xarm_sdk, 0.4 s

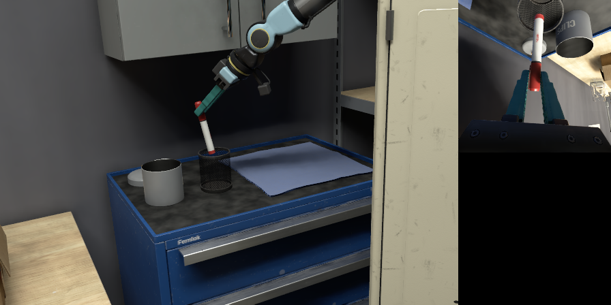R 823 -220 206, 70 -4 -71, 5 100 -1, 19. Camera 339 890 471, 34 -89 -30, -94 -34 -6
arm.set_servo_cartesian([822.9, -220.1, 206.1, -179.4, 44.5, 177.4])
arm.set_gripper_position(199)

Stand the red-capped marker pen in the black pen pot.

arm.set_servo_cartesian([822.0, -220.5, 133.8, -179.4, 45.0, 177.4])
arm.set_gripper_position(0)
